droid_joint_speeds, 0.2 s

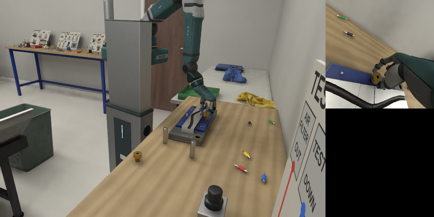R joints 101 51 129 -37 0, -11 -434 78, 0 0 -100, -20 -98 0, 5, tips -2 32 124, 32 60 125, 7 45 70. Torso joints 850. Base. Camera -973 -834 490, 77 53 -36, 58 -82 4

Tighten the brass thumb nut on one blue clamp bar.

[0.00, 0.00, 0.00, 0.00, 0.00, 1.00, 0.021, 0.007, -0.002, -0.010, -0.013, -0.003, 0.000, 0.000, 0.000, 0.000, 0.000, 0.000, 0.00]
